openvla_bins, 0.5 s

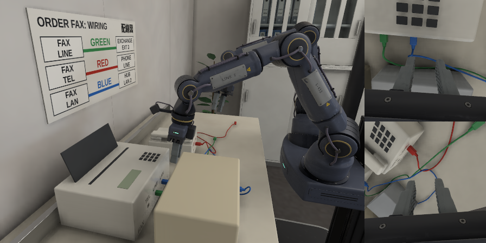R 153 -58 1055, -25 97 -2, 74 21 64, 28. L -21 111 760, -16 92 37, 24 -33 91, 30. Base. Camera 492, 2 -94 -34

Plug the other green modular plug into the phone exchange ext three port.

131 142 159 149 195 118 64 164 98 137 147 132 121 69 128 128 128
